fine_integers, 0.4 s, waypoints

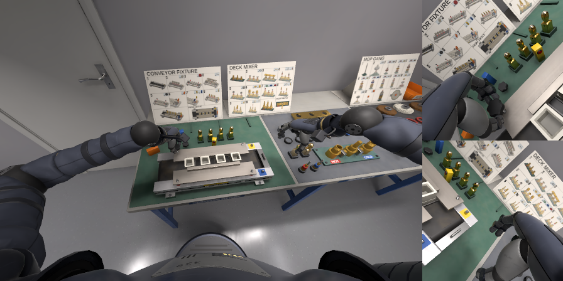R 476 -309 171, 0 0 -100, 90 43 1, 68, tips 15 5 124, 23 89 125, 7 88 126, -10 40 66, -21 39 60. L 495 150 121, 1 -1 -100, -99 12 -1, 27, tips 15 -26 124, 24 -68 125, 6 -68 125, -11 -43 56, -22 -42 51. Base. Head 0 50. Camera 127 0 602, 64 0 -77, 0 -100 0
47611,-30888,17125,16774,26538,76,6843,1535,506,12429,2330,8862,12545,651,8836,12553,-975,4026,6577,-2139,3876,5963,49482,15045,12114,20774,-23542,206,2681,1529,-2580,12389,2388,-6766,12547,621,-6757,12522,-1055,-4323,5568,-2217,-4214,5082,0,0,0,-3,8738

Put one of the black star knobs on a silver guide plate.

47595,-30885,17121,16773,26543,68,6805,1539,528,12433,2326,8857,12547,649,8898,12547,-980,4031,6561,-2119,3878,5968,49469,15098,10668,20585,-23651,322,1220,1601,-3846,12062,2280,-6052,12385,608,-6075,12305,-1030,-4267,5574,-2173,-4211,5073,0,0,-1,-7,8737
